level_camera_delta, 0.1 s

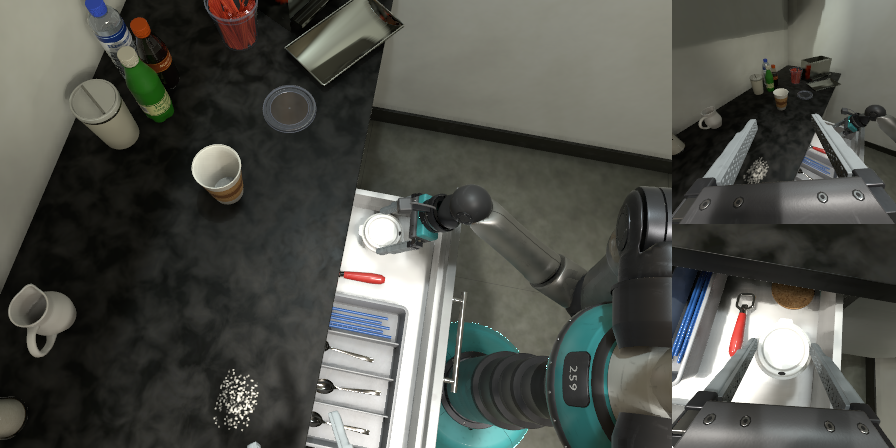R 118 941 307, -54 84 7, 12 0 99, 78. L -32 558 -53, -30 34 89, 94 -6 35, 80. Camera 1015, 2 95 32, 100 -2 0

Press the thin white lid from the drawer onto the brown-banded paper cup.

R501465499500484500482 L500500500
